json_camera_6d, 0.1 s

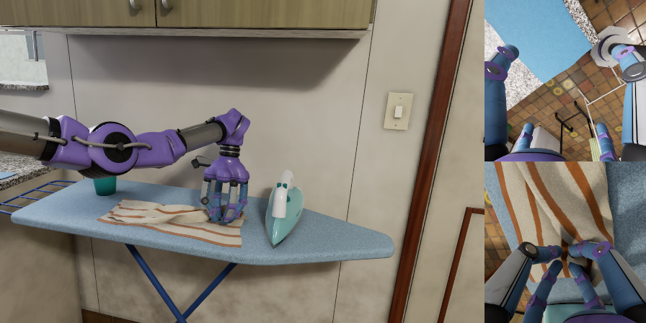R -59 163 967, -12 99 7, 91 8 41, 23, tips 0 -21 179, 23 0 179, 0 22 179, -20 0 180. L -1117 -147 853, -3 95 30, 99 7 -11, 195, tips 0 110 179, 110 0 179, 0 -110 179, -110 0 179. Camera 1345, 3 -95 -30
{"right": {"position": [-0.059, 0.163, 0.967], "rotation": [-0.396, -0.112, 0.911, 0.910, 0.079, 0.406], "gripper": 0.023, "thumb": [0.000, -0.021, 0.179], "index": [0.023, 0.000, 0.179], "middle": [0.000, 0.022, 0.179], "ring": [-0.020, 0.000, 0.180]}, "left": {"position": [-1.117, -0.147, 0.853], "rotation": [0.125, -0.290, 0.949, 0.992, 0.066, -0.110], "gripper": 0.195, "thumb": [0.000, 0.110, 0.179], "index": [0.110, 0.000, 0.179], "middle": [0.000, -0.110, 0.179], "ring": [-0.110, 0.000, 0.179]}}

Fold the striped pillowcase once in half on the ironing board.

{"right": {"position": [-0.060, 0.163, 0.969], "rotation": [-0.397, -0.112, 0.911, 0.910, 0.078, 0.406], "gripper": 0.013, "thumb": [0.000, -0.014, 0.179], "index": [0.018, 0.000, 0.179], "middle": [0.000, 0.017, 0.179], "ring": [-0.014, 0.000, 0.179]}, "left": {"position": [-1.117, -0.147, 0.853], "rotation": [0.125, -0.290, 0.949, 0.992, 0.066, -0.111], "gripper": 0.195, "thumb": [0.000, 0.110, 0.179], "index": [0.110, 0.000, 0.179], "middle": [0.000, -0.110, 0.179], "ring": [-0.110, 0.000, 0.179]}}
